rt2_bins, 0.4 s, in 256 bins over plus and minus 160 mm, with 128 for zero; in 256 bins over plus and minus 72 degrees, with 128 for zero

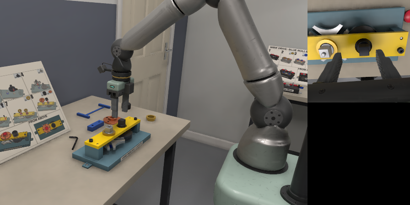R 534 42 993, 0 0 -100, 1 -100 0, 58. Camera 52 833 1360, 38 -86 -33, -90 -43 8

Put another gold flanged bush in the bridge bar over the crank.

0 128 72 122 128 128 128 120
